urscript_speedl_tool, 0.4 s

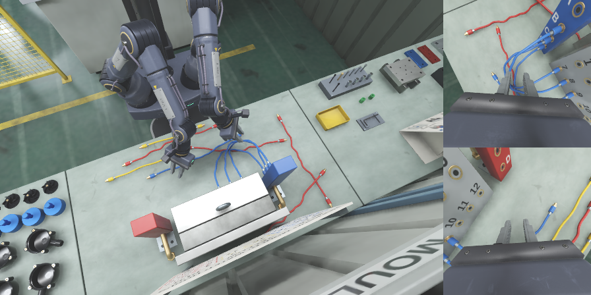R -178 902 260, -24 87 -44, -88 0 48, 26. L 85 834 398, 49 87 -8, -16 0 -99, 26. Base. Camera 1019, 1 92 38, 100 -1 0

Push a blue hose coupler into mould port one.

speedl(in_tool([0.022, 0.129, 0.064, -0.29, -0.01, 0.54]), a=5) # right
rq_move(194) # right
speedl(in_tool([-0.106, -0.034, 0.029, 0.35, 0.01, -0.61]), a=5) # left
rq_move(194) # left
set_base([0.000, 0.000, 0.000])
